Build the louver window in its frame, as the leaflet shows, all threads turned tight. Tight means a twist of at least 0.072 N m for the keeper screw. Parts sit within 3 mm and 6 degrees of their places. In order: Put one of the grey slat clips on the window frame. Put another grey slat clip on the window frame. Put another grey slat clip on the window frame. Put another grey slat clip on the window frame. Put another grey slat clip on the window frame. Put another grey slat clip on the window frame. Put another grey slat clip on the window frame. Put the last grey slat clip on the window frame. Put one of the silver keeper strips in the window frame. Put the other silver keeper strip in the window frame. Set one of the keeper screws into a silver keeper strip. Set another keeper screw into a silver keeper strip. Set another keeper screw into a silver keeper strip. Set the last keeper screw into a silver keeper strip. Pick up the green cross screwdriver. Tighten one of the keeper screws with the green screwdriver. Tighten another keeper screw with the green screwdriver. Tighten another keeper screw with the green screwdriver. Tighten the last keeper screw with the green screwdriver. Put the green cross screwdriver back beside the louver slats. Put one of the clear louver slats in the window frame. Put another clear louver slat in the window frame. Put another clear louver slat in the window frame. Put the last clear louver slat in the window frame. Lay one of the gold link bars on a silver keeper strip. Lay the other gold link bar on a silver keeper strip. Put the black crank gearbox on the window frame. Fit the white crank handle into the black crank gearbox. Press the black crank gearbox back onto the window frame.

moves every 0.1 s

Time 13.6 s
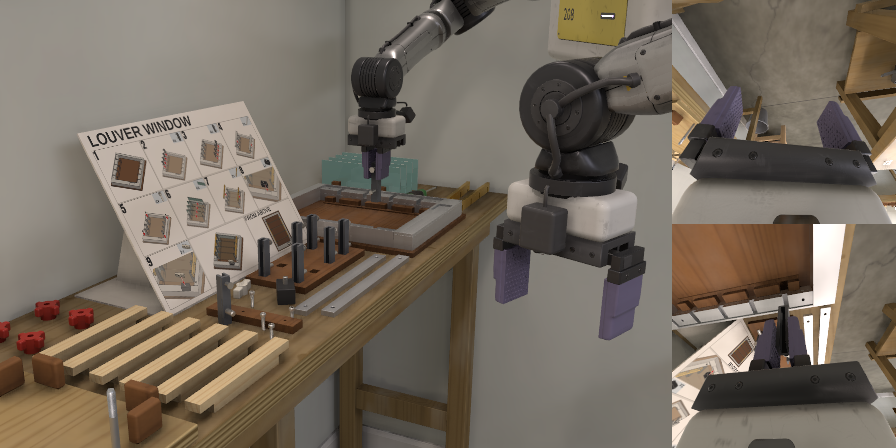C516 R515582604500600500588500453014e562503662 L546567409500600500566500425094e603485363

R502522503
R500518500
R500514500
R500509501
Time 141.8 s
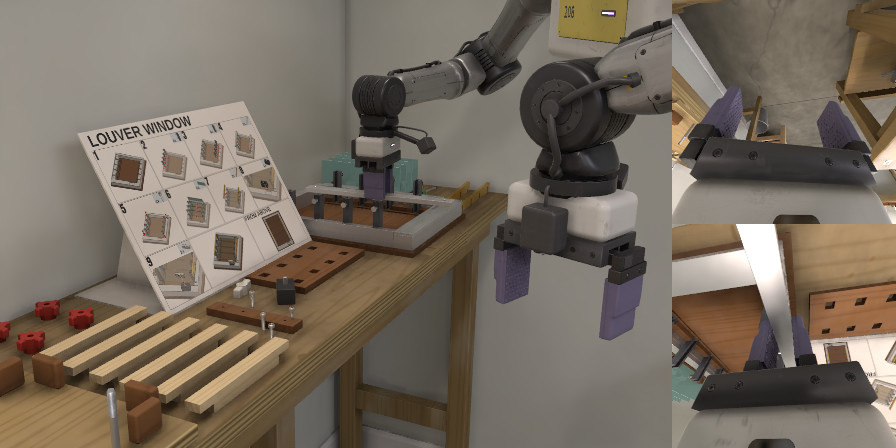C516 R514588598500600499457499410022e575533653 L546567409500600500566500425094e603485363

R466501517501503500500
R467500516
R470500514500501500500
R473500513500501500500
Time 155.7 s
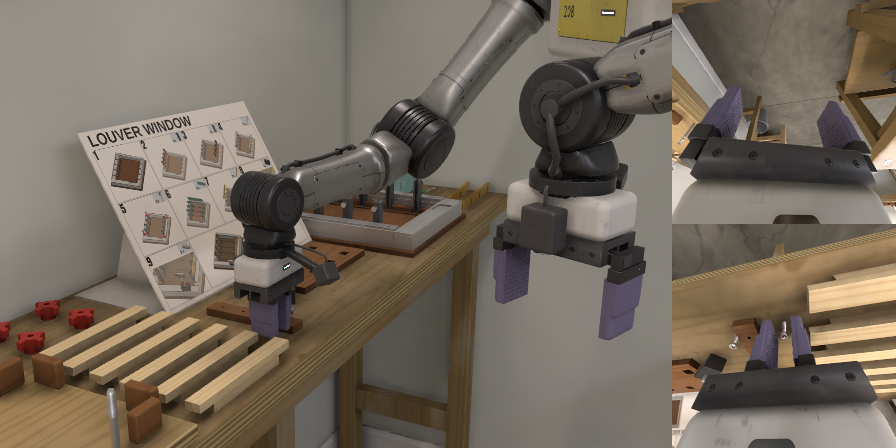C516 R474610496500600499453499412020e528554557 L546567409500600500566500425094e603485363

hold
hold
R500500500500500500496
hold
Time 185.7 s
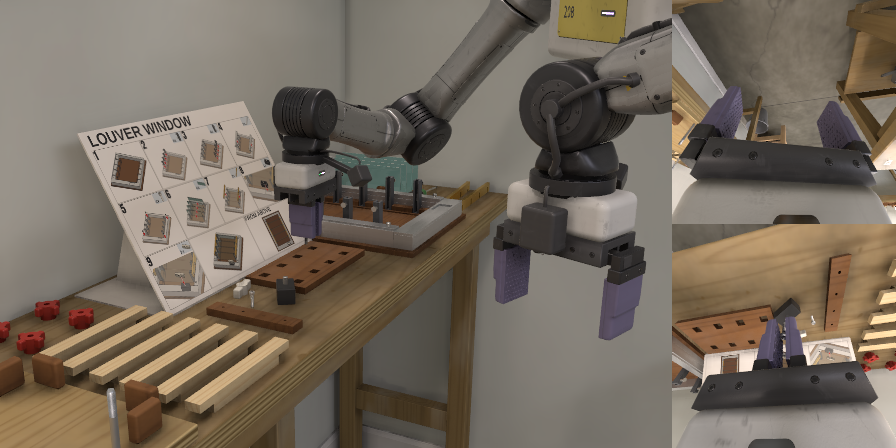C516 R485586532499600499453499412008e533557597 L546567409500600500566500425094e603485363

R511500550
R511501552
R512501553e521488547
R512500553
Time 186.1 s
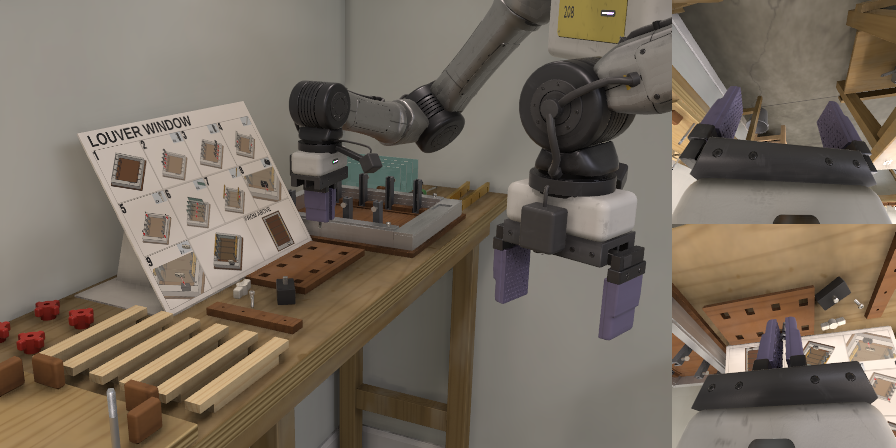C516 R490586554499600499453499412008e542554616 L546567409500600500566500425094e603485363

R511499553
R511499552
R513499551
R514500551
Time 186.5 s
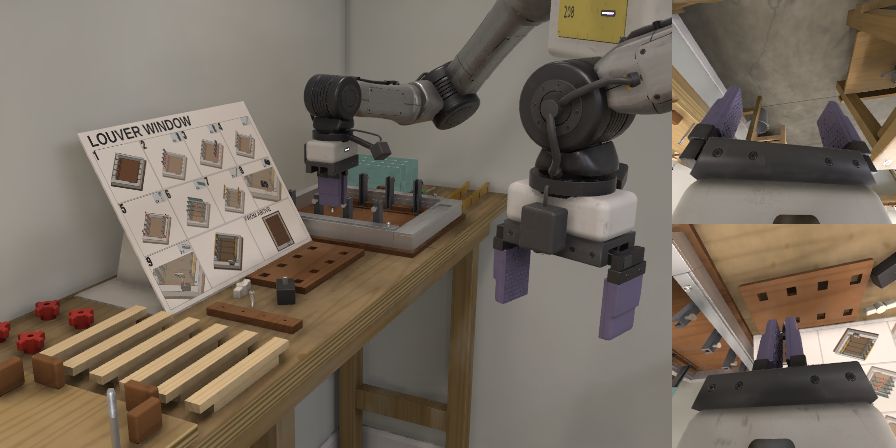C516 R495586576500600499453499412008e552546635 L546567409500600500566500425094e603485363

R514500551
R512499550
R511497549
R513497550
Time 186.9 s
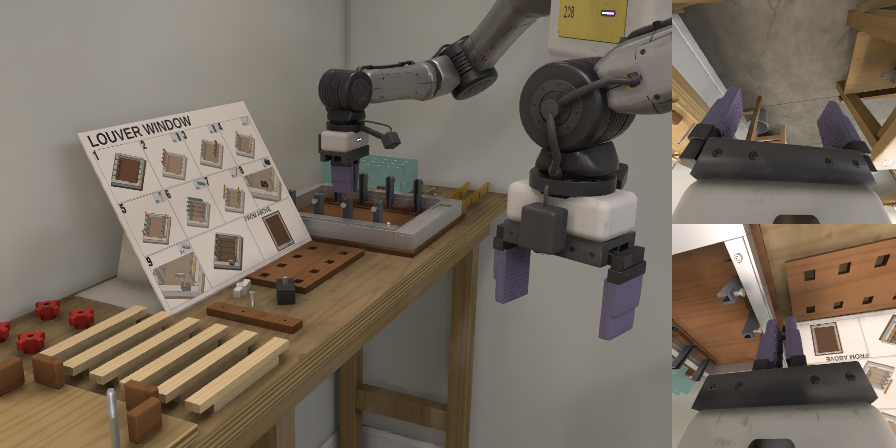C516 R500585595500600499453499412008e563533650 L546567409500600500566500425094e603485363

R514499551
R512500552
R507500552
R500499552
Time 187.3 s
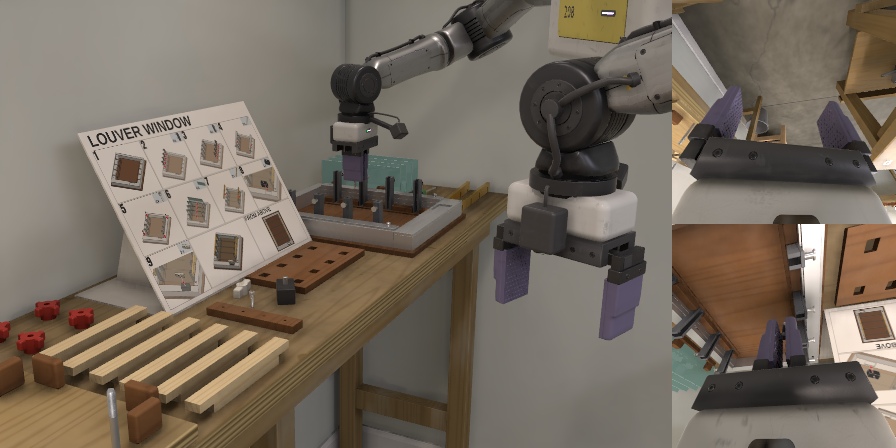C516 R505585620500600499453499412008e572514661 L546567409500600500566500425094e603485363

R493499551
R489501550
R487503549
R487503548
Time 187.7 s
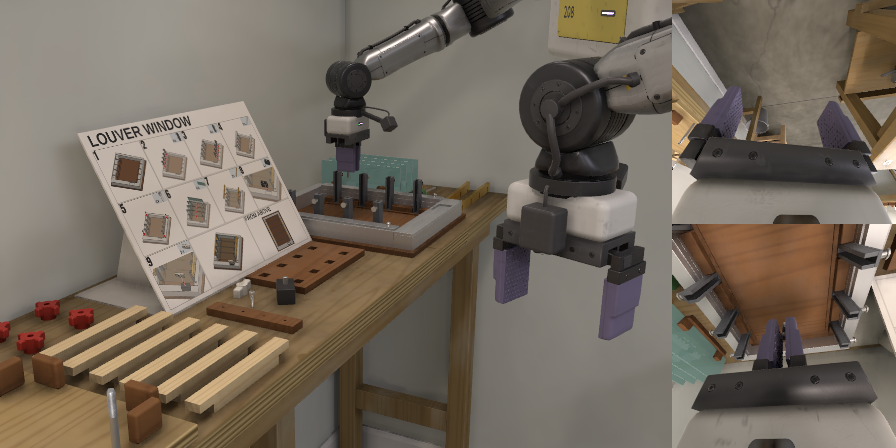C516 R501585641500600499453499412008e572504664 L546567409500600500566500425094e603485363

R488502547
R490501544
R491501541
R491501538
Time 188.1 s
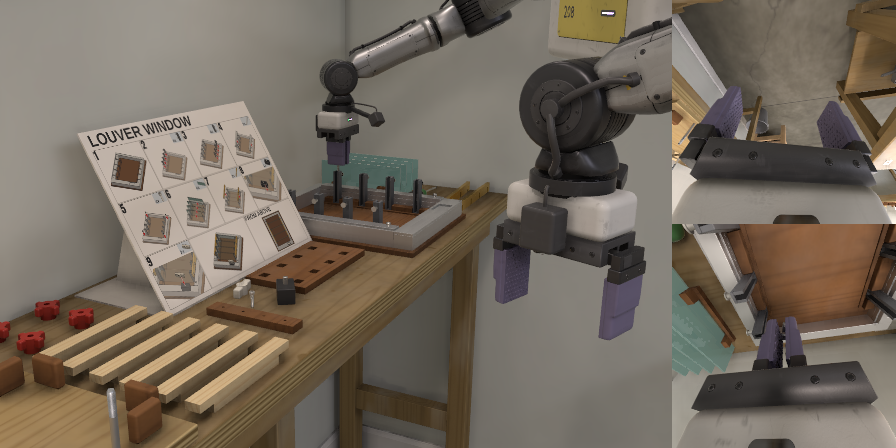C516 R497586661500600499453499412008e571506664 L546567409500600500566500425094e603485363

R491501535
R492502533
R493504530
R495509524
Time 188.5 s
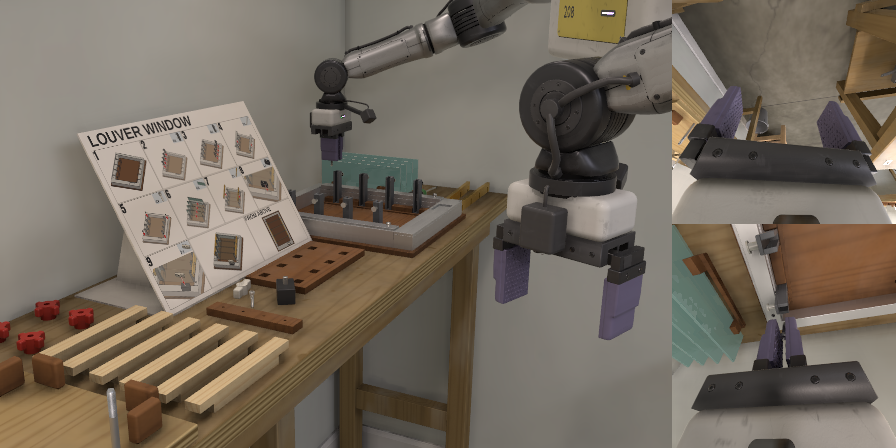C516 R493587675500600499453499412008e568511662 L546567409500600500566500425094e603485363

R496513517
R498516509
R500517504
R501516501
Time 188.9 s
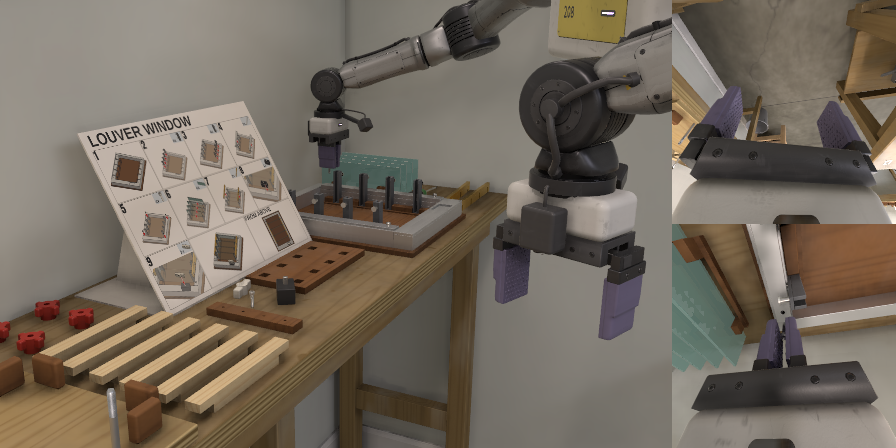C516 R492593680500600499453499412008e565517659 L546567409500600500566500425094e603485363

R500514500
R499510500
R500507501
R501504501
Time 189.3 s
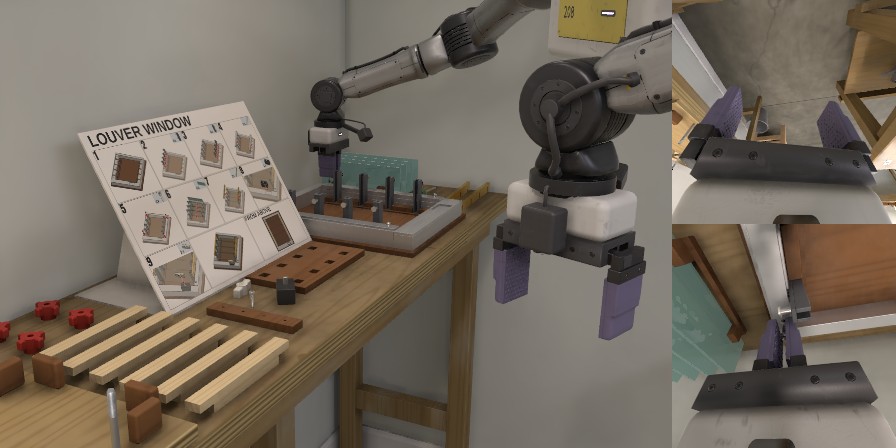C516 R492598680500600500453500412008e564521657 L546567409500600500566500425094e603485363

hold
hold
hold
R499499500
hold
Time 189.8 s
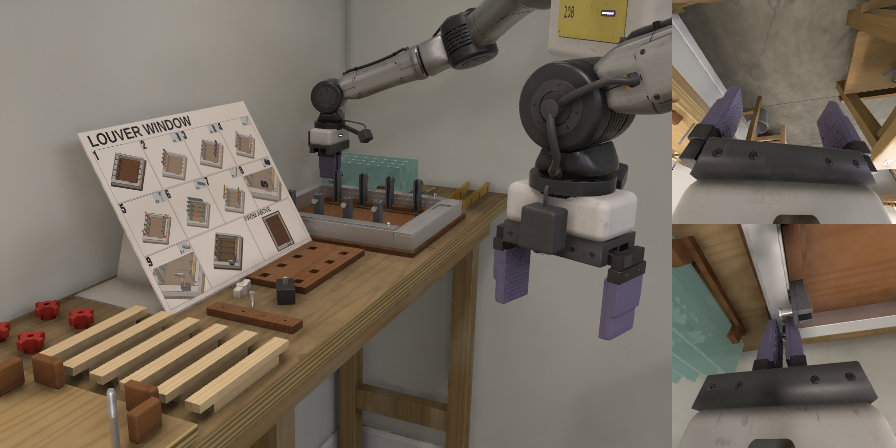C516 R492598680500600500453500412008e564521657 L546567409500600500566500425094e603485363

R499500500
R500502500
R500502500
R499502500
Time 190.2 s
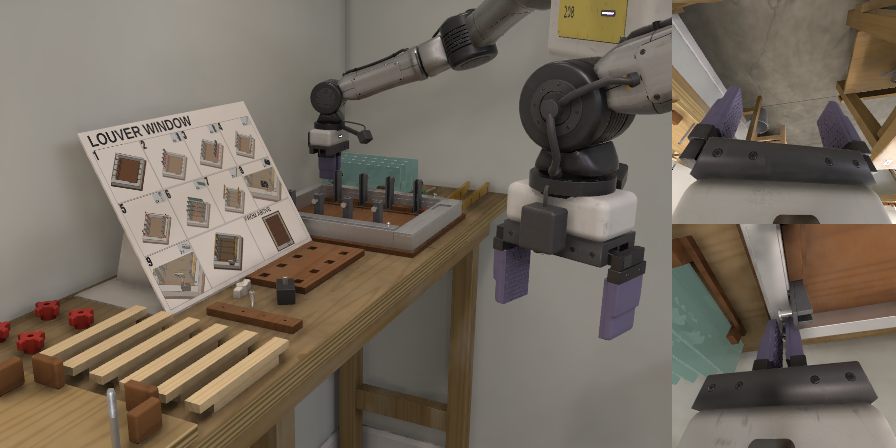C516 R492599680500600500453500412008e564521657 L546567409500600500566500425094e603485363

R499502500
R500502500
R500500500
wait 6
R500499501
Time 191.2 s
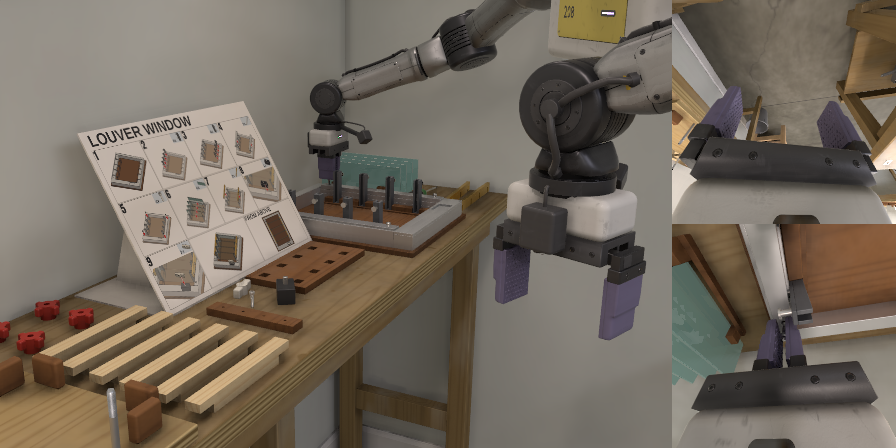C516 R492599680500600500453500412008e564522656 L546567409500600500566500425094e603485363

hold
R501501501
R501502500
R500502500
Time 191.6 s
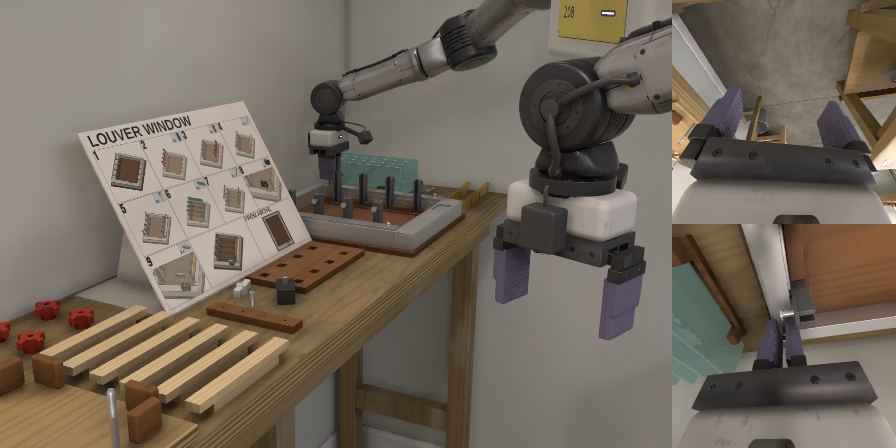C516 R492599681500600500453500412008e564522656 L546567409500600500566500425094e603485363

R499502500
R500502500
R500503499
R500503500
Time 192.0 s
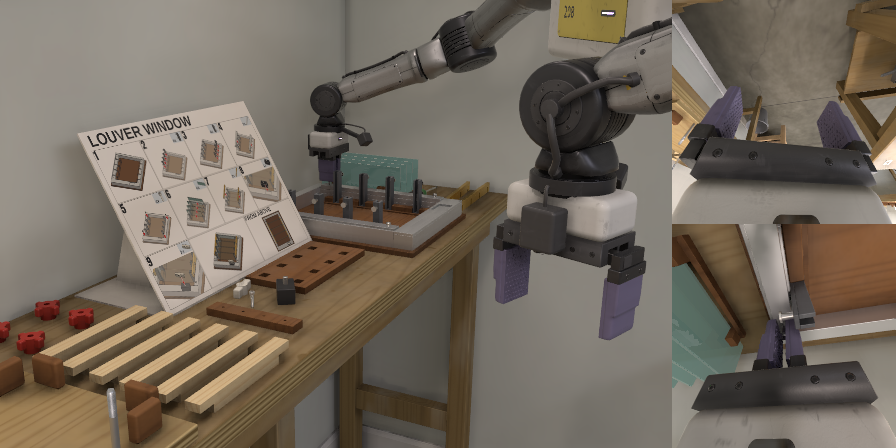C516 R492600680500600500453499412008e563522656 L546567409500600500566500425094e603485363

R500502500
R501502501
R501502501
R500503500
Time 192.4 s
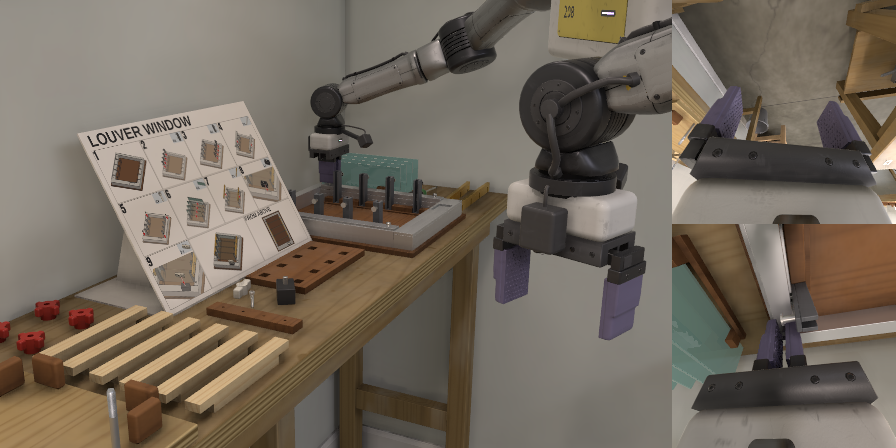C516 R492601681500600500453499412008e563523656 L546567409500600500566500425094e603485363

hold
R500503499
R500502500
hold
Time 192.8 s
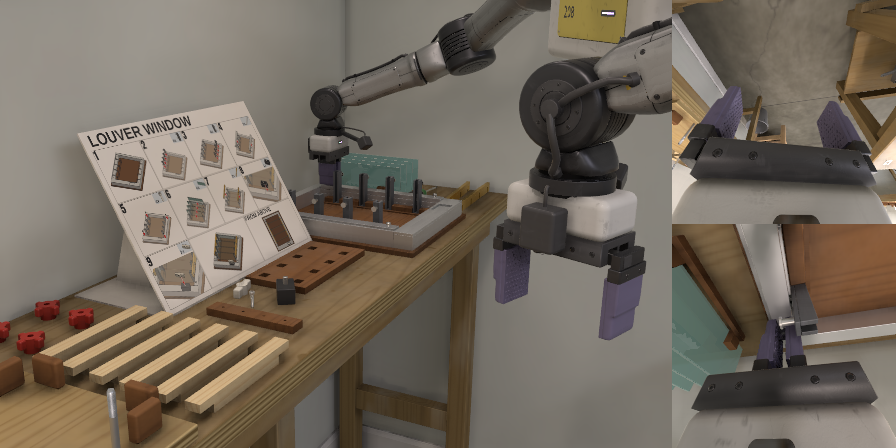C516 R492602681500600500453499412008e563524655 L546567409500600500566500425094e603485363

hold
R500500500500500500514
R500500500500500500507
hold
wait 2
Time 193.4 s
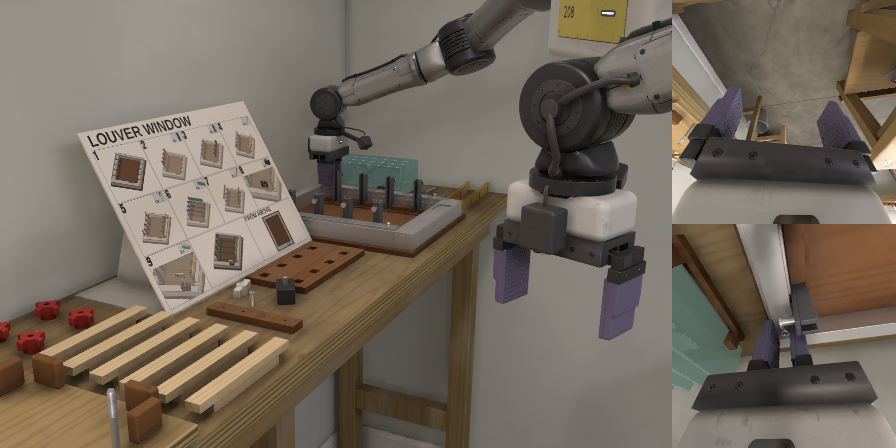C516 R492602681500600500453500412015e563524655 L546567409500600500566500425094e603485363

hold
hold
hold
R500493500
R500484499
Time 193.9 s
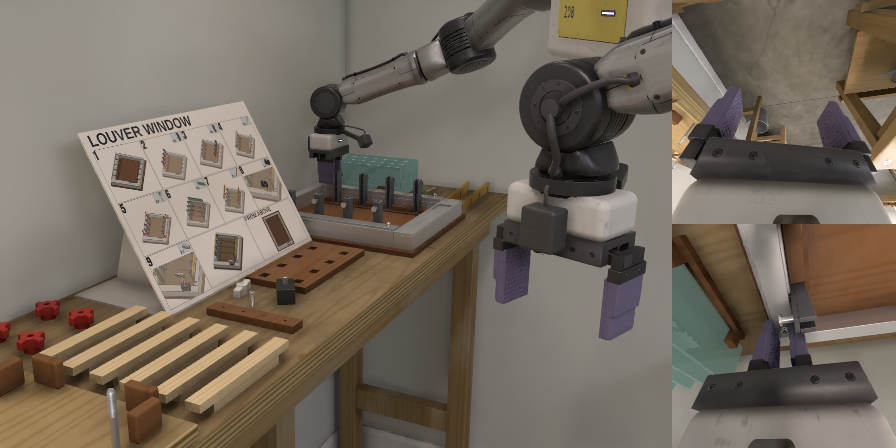C516 R492600680500600500453500412015e563523656 L546567409500600500566500425094e603485363

R500473498500499500500
R500467494500498500500
R503474479499492501500
R505485463499486503500
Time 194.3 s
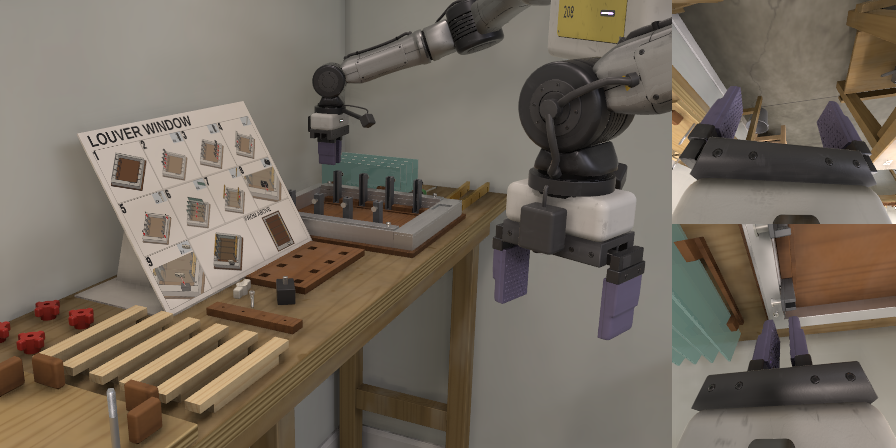C516 R493589674498600499461499408015e568514660 L546567409500600500566500425094e603485363

R507494453498483504500
R507496451498482504500
R507497452498481504500
R508498452498481504500
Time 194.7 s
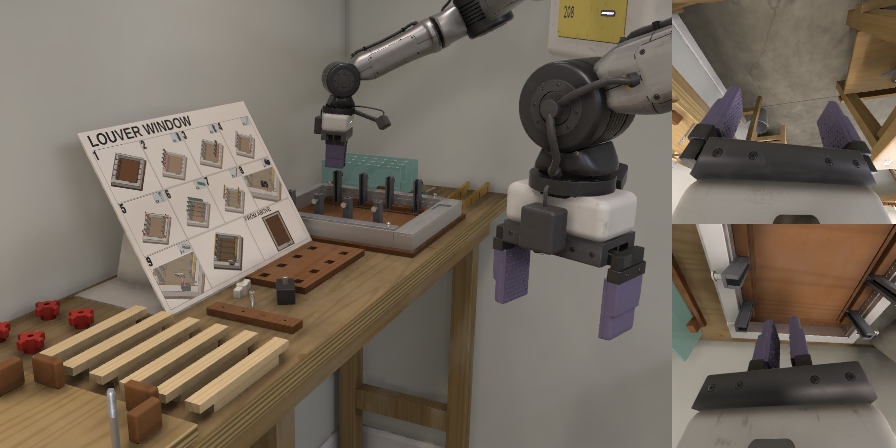C516 R496587654493600496487495401015e572506664 L546567409500600500566500425094e603485363

R508499451498482505500
R508499451498482505500
R508500450498482504500
R506500450498482504500
